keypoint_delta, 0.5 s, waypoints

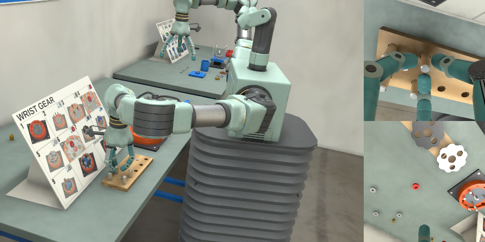R 24 381 1669, 0 100 0, -4 0 -100, 142, tips 0 -82 147, 71 41 147, -71 41 147. L -146 634 1057, 0 100 -1, -51 1 86, 20, tips 0 18 146, 16 -9 146, -16 -9 146. Base. Camera 676, 4 39 92, 99 -11 0

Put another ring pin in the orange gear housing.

R500500500500500500500500500 L500500500506500491495500509t500494500i495503500m505503500 B500500500
